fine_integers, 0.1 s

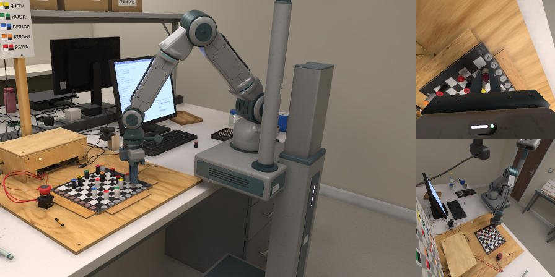R 299 390 44, 0 1 -100, -88 48 1, 16. Base. Camera -580 1248 622, 53 -78 -33, -82 -57 6
29884,39036,4389,-15973,26998,135,1551,0,0,0

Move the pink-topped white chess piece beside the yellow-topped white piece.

29888,39032,3971,-15977,27002,140,38,-7,2,1
